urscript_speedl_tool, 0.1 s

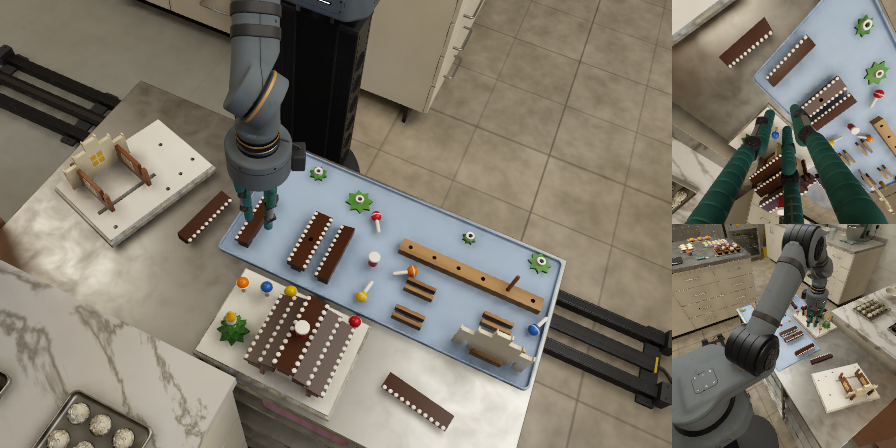R -61 850 535, 0 100 0, 44 0 90, 30. Base. Camera 1008, 7 85 52, 100 -8 0

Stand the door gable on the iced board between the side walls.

speedl(in_tool([-0.012, 0.003, 0.002, 0.02, -0.01, -0.07]), a=5)
rq_move(196)
set_base([0.000, 0.000, 0.00])
